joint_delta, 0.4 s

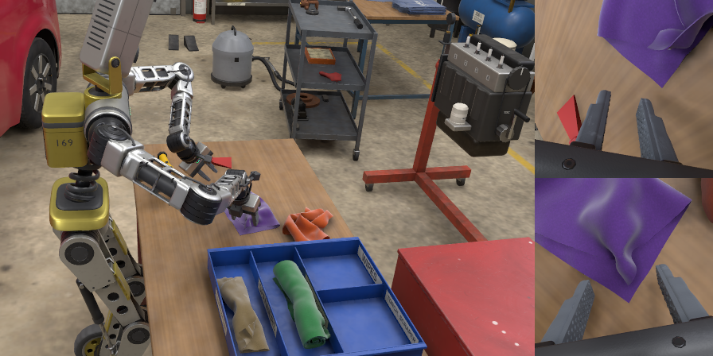R joints 72 45 -97 106 66 -50 12, 453 -99 52, 26 36 -90, 82 -57 0, 64. L joints 83 36 -123 128 29 -92 44, 387 186 60, 58 29 -76, -68 -35 -65, 28. Torso joints 434. Base. Camera 67 -1705 1130, 24 84 -49, 97 -23 7

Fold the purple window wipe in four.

R544521516539547429497500 L550578544540615540444504 B500500500
